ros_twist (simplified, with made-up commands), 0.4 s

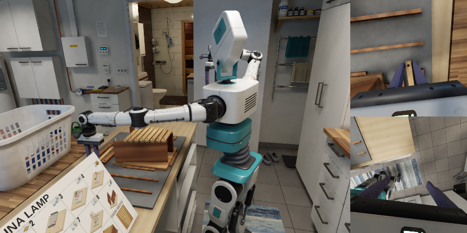R 349 -368 322, 0 0 -100, 0 -100 0, 128. L 576 528 32, 0 0 -100, 91 42 0, 29. Base. Camera -419 1098 647, 57 -75 -33, -80 -60 -3

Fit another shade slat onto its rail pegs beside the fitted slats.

right_twist: {linear: {x: 0.000, y: 0.000, z: 0.000}, angular: {x: 0.00, y: 0.00, z: 0.00}}
right_gripper: {position: 0.128}
left_twist: {linear: {x: 0.000, y: 0.001, z: -0.002}, angular: {x: 0.00, y: 0.00, z: 0.00}}
left_gripper: {position: 0.009}
cmd_vel: {linear: {x: 0.000, y: 0.000}, angular: {z: 0.000}}
